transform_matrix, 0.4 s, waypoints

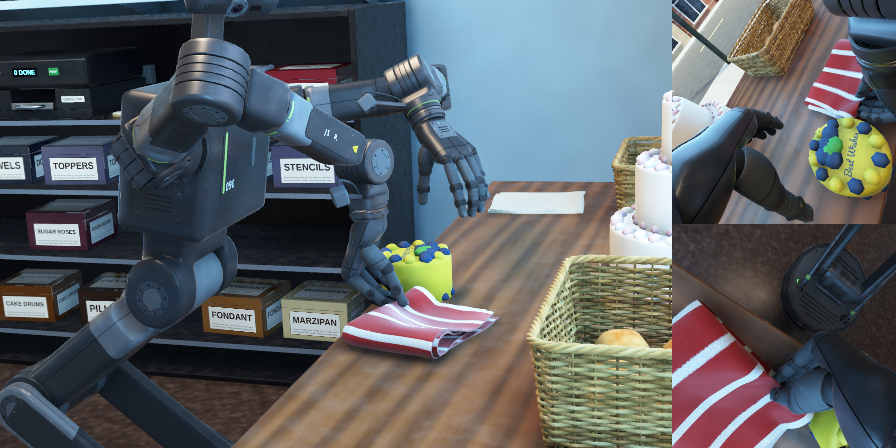R 450 -214 826, 64 -5 -77, -76 6 -64, 1, tips 15 35 126, 21 52 126, 4 50 127, -13 49 122, -27 49 109. L 490 -43 943, 0 0 -100, -77 64 0, 96, tips 16 12 123, 21 -106 124, 4 -106 125, -13 -107 122, -28 -103 103. Camera 900 -1663 1315, -34 91 -23, 94 33 -6
right matrix: -0.076 -0.763 0.642 0.450 -0.997 0.058 -0.049 -0.214 0.001 -0.644 -0.765 0.826; gripper: 0.001; thumb: 0.015 0.035 0.126; index: 0.021 0.052 0.126; middle: 0.004 0.050 0.127; ring: -0.013 0.049 0.122; little: -0.027 0.049 0.109
left matrix: -0.643 -0.766 0.001 0.490 -0.766 0.643 0.004 -0.043 -0.004 0.002 -1.000 0.943; gripper: 0.096; thumb: 0.016 0.012 0.123; index: 0.021 -0.106 0.124; middle: 0.004 -0.106 0.125; ring: -0.013 -0.107 0.122; little: -0.028 -0.103 0.103

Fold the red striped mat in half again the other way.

right matrix: -0.076 -0.757 0.649 0.451 -0.997 0.058 -0.050 -0.215 0.000 -0.651 -0.759 0.829; gripper: 0.000; thumb: 0.022 0.083 0.098; index: 0.018 0.025 0.112; middle: 0.005 0.035 0.118; ring: -0.012 0.047 0.122
left thumb: 0.016 0.011 0.123; index: 0.021 -0.107 0.124; little: -0.028 -0.105 0.103
